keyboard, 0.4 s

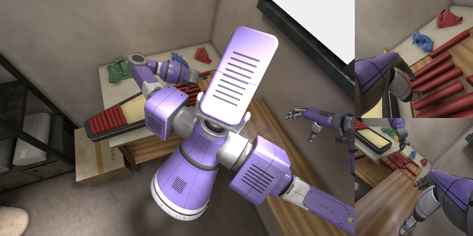R 500 635 325, 0 100 -1, -43 0 90, 96, tips 15 -12 123, 21 106 124, 4 106 125, -13 107 122. L 57 884 763, -1 100 1, 36 2 -93, 18, tips 15 -24 124, 15 -70 126, 7 -44 74, -10 -40 66. Base. Camera 1006, 0 86 51, 100 0 0

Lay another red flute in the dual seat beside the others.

L> d16 f35 s3 e2 x1
